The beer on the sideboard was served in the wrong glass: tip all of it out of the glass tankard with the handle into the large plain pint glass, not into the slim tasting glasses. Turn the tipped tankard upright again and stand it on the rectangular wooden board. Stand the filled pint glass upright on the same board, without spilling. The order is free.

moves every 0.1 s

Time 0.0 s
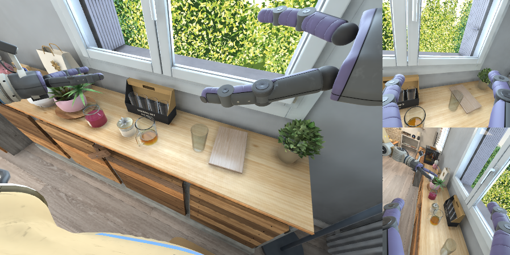C547 R517517301425520562554465577126t500426646i500574647e619526254 L434550350574513566567476429126t500575646i500426647e378496271

R501499498 L501498498
R501501498 L501501498e498505498
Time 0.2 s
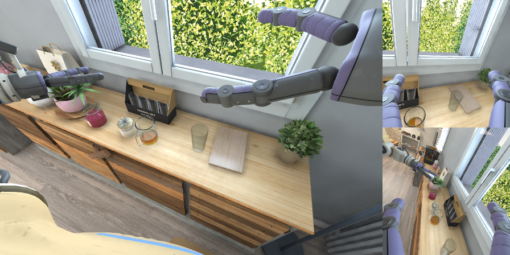C547 R517517301425521562554465577126t500426646i500574647e619526254 L434550350574513566567476429126t500575646i500426647e378496271

R501507498e499511502 L500507498e495514493
R500515498e498519502 L500515498e493524490
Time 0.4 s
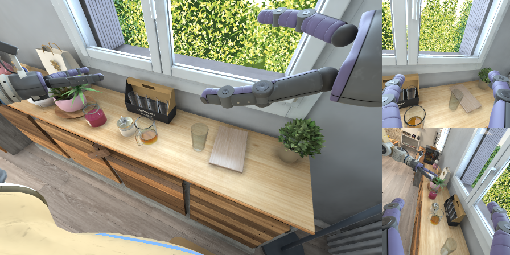C547 R517518301424520562554465577126t500426646i500574647e619526255 L433550350574513566566476429126t500575646i500426647e377497270

R500522498e499525502 L500522498e493530492
R501527498e500529502 L501525499e493532494
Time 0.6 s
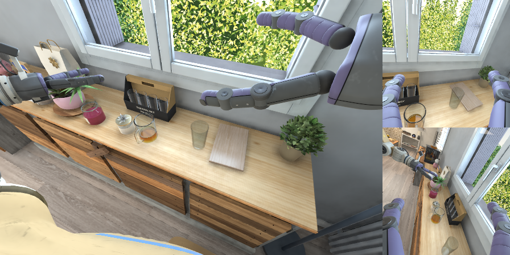C547 R517518301424520562554465577126t500426646i500574647e618526255 L433551350574512566566476429126t500575646i500426647e376498268

R501523498e500525502 L501522499e495528495
R501521498e499523502 L501520498e497526496
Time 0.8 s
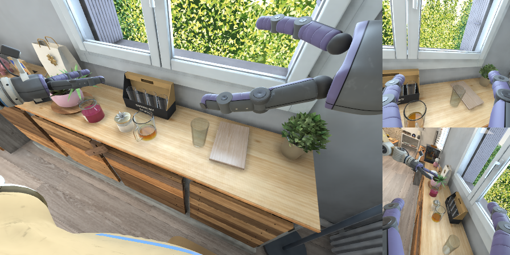C547 R517519301424520562554465577126t500426646i500574647e618528255 L433552350574513566566476429126t500575646i500426647e375500267

R501518498e499521502 L501518498e498523496
R501518498e499521502 L501518498e498524496
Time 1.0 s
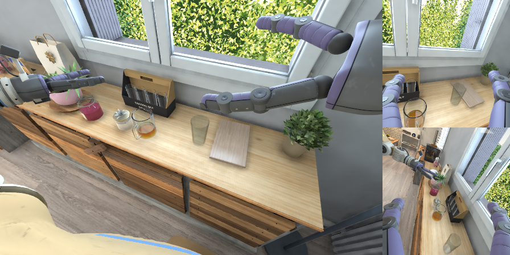C547 R517519301425520562554465577126t500426646i500574647e618528255 L434552350574513566566476429126t500575646i500426647e374501266

R500518498e499520502 L500517498e498525495
R500512498e498516502 L500512498e499521492
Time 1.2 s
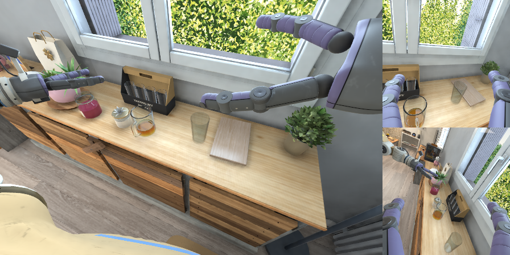C547 R517519301425521562554465577126t500426646i500574647e618528255 L433551350574512566566476429126t500575646i500426647e374502265

R500505498 Le500513493
R501500498
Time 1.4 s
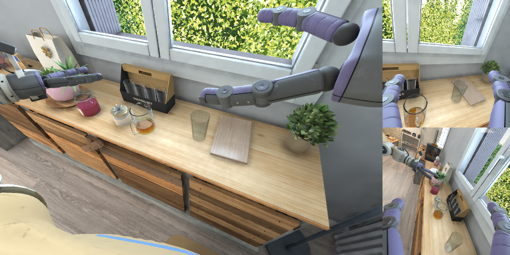C547 R517517301424520562554466577126t500426646i500574647e618527256 L433550349574513566567476429126t500575646i500426647e374502262

hold
hold
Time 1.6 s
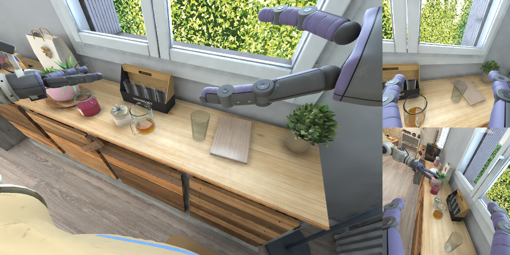C547 R517517301424520562554465577126t500426646i500574647e618527256 L433550349574513566566476429126t500575646i500426647e374502262

hold
L500501504500499501500
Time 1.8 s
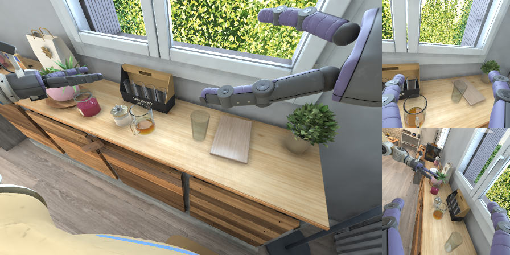C547 R517517301425520562554465577126t500426646i500574647e618527256 L433550350574513566567476429126t500575646i500426647e374502262

L499503510499497502500
L497506519497495503500
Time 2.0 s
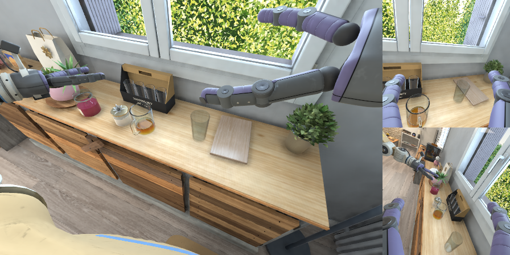C547 R517517301425520562554465577126t500426646i500574647e618527256 L433551353572515567569477431126t500575646i500426647e373503264

L496510528496492505500
L498517535494489507500
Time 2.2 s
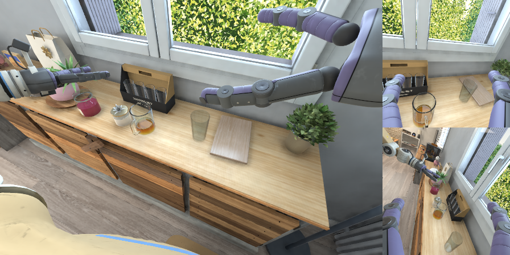C547 R517517301425520562554465577126t500426646i500574647e618527256 L432554360568520571573477436126t500575646i500426647e373503267

L500525540493487508500
L505532538493486509500
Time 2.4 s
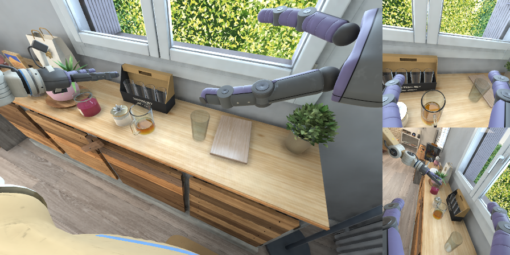C547 R517517301425521562554465577126t500426646i500574647e618527256 L432560369560527575580478444126t500575646i500426647e373505273

L509537533493485510500
L513541524492485510500
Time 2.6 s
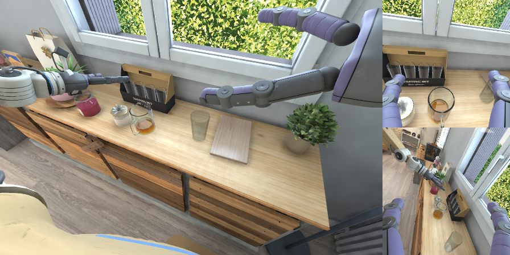C547 R517517301425521562554465577126t500426646i500574647e618527255 L434569375550535579587481454126t500575646i500426647e373510280

L517545516491484510500
L519547505492484510500
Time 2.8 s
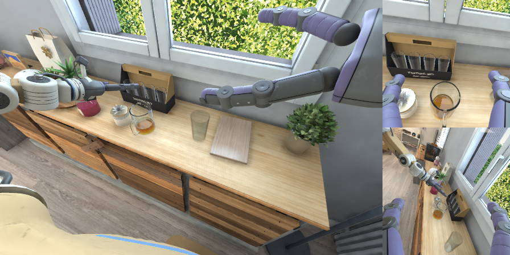C547 R517517301425521562554465577126t500426646i500574647e618527255 L437579379538543582592485465126t500575646i500426647e373517287

L519548496492485510500
L517548487492486510500
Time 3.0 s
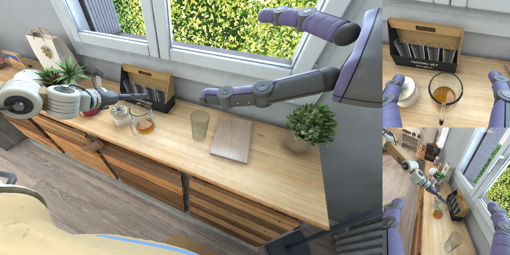C547 R517517301425521562554465577126t500426646i500574647e617527255 L441590378527550582596489475126t500575646i500426647e373530293

L514545480492486509500
L511538477493488508500
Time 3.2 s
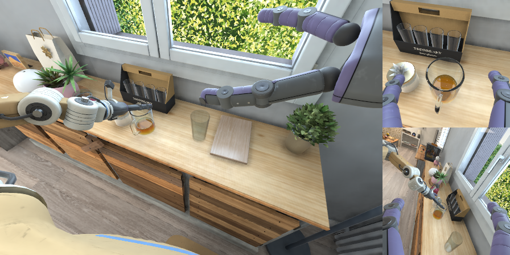C547 R517517301425521562554465577126t500426646i500574647e618527255 L443599374516556582599494485126t500575646i500426647e375545296

L508531478495490507500
L505522482496493506500
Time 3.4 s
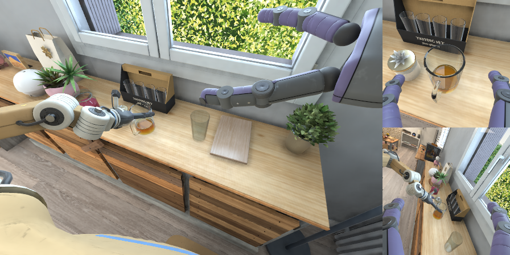C547 R517517301425521562554465577126t500426646i500574647e617527255 L444605369508559581600498491126t500575646i500426647e379556299

L503513488498495504500
L501506494
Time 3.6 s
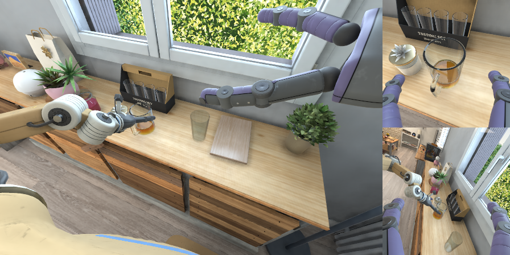C547 R517517301425521562554465577126t500426646i500574647e617527255 L444607368505560580600500494126t500575646i500426647e383561301

hold
hold
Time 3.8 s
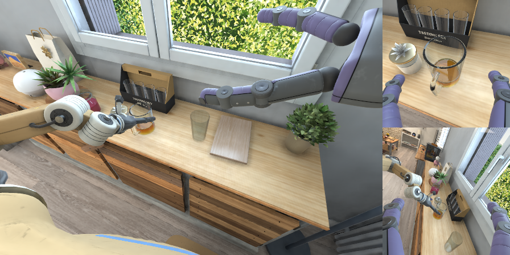C547 R517517301425521562554465577126t500426646i500574647e617527255 L444608368504560580600500494126t500575646i500426647e383562301

hold
hold
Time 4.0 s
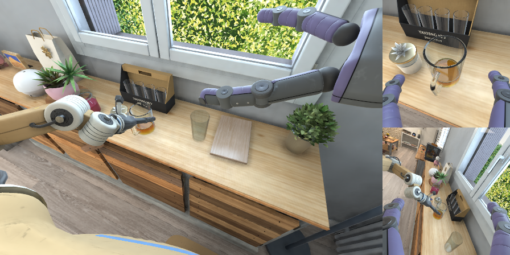C547 R517517301425520562554465577126t500426646i500574647e617527255 L444608368504560580600500494126t500575646i500426647e383562301

hold
L501503503t500495500i500505500
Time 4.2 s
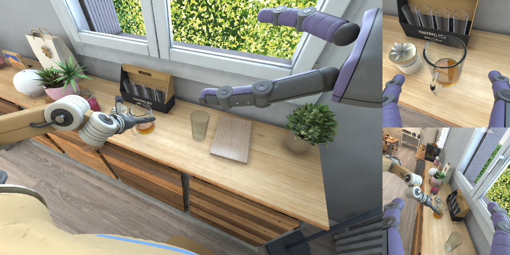C547 R517517301425520562554465577126t500426646i500574647e617527255 L444608368504560580600500494126t500574646i500426647e384562301

L501508508
L500514515t500495500i500505500
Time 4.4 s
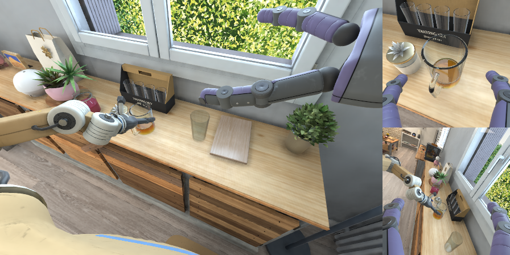C547 R517517301425520562554465577126t500426646i500574647e617527255 L444611370504560580600500495123t500570646i500431647e383562300

L500517522t500496500i500504500
L500519525t500497501i500506501
